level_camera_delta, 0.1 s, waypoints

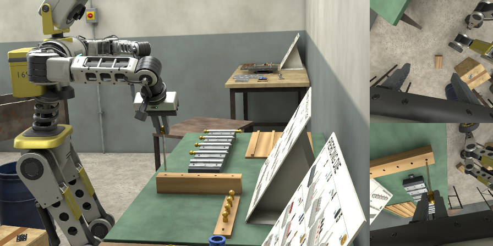R -78 326 1394, 10 85 52, -98 0 19, 13. L -185 360 2128, 0 100 0, -96 0 -26, 88. Base. Camera 511, -1 22 98, 100 5 0

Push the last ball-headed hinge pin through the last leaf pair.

R500478505499499500487 L500500500500500500510 B500500500
